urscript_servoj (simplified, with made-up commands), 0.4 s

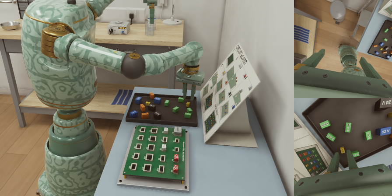R joints 87 20 -79 64 -139 111 120, 602 -146 57, 0 0 -100, -92 40 0, 24. L joints 135 46 -98 107 162 -124 105, 428 211 317, 0 0 -100, 0 -100 0, 110. Torso joints 298. Base. Camera 460 -1265 654, -3 88 -48, 100 4 0
right: servoj([1.5120, 0.3489, -1.3837, 1.1208, -2.4282, 1.9348, 2.1026])
right: rq_move(199)
left: servoj([2.3504, 0.8016, -1.7131, 1.8619, 2.8333, -2.1687, 1.8320])
left: rq_move(0)
set_torso([0.298])
set_base([0.000, 0.000, 0.0000])

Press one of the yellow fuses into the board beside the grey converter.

right: servoj([1.4643, 0.3346, -1.3809, 1.0837, -2.4360, 1.8795, 2.1074])
